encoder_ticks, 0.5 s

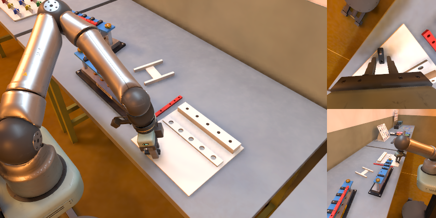R joints -48 68 -84 142 90 61 127, 367 -136 21, 15 -14 -98, 68 73 0, 31. Torso joints 531. Camera 24 -570 782, 46 52 -72, 75 -66 -1
1506,2819,1089,3666,3076,2747,3494,31,531

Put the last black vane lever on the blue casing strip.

1504,2816,1084,3666,3070,2748,3496,0,531
